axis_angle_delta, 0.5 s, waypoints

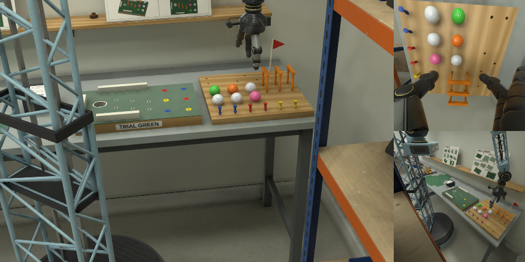R 727 -252 137, 0 0 -100, 77 63 -1, 94, tips 0 -60 176, 30 123 158, 0 57 178, -30 125 157. Base. Camera -861 -1033 832, 73 48 -50, 53 -85 -3

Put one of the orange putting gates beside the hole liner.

position: 3.8 -3.9 -2.7; rotation: 0.89 -0.44 -0.14 0.5; gripper: 9.4; thumb: 0.0 0.0 0.0; index: 0.0 0.1 -0.1; middle: 0.0 0.0 0.0; ring: 0.0 0.0 -0.1
base: 0.0 0.0 0.0
